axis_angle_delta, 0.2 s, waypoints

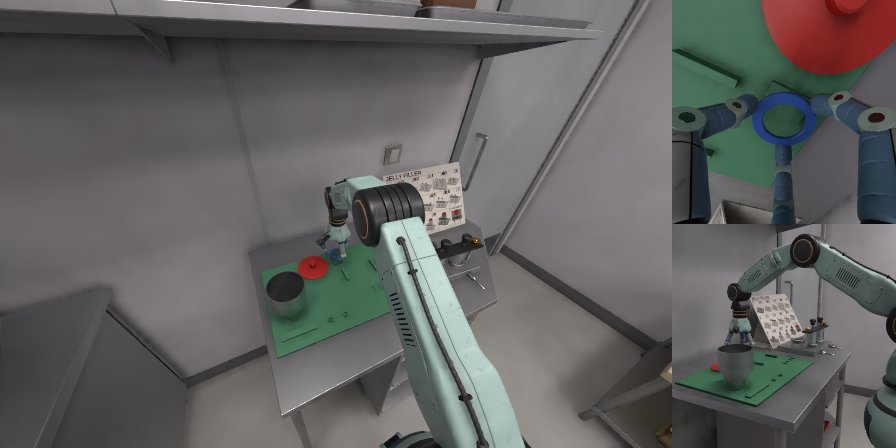R 597 -147 49, 0 0 -100, 99 -17 0, 54, tips 0 -34 146, 30 17 146, -31 17 146. Base. Camera 48 167 665, 70 -39 -60, -49 -87 0

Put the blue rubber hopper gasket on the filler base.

position: -1.9 -3.7 2.6; rotation: -0.01 0.01 -1.00 6.3; gripper: 3.9; thumb: 0.0 0.9 -0.3; index: -1.2 -0.6 -0.4; middle: 1.2 -0.8 -0.4
base: 0.0 0.0 0.0
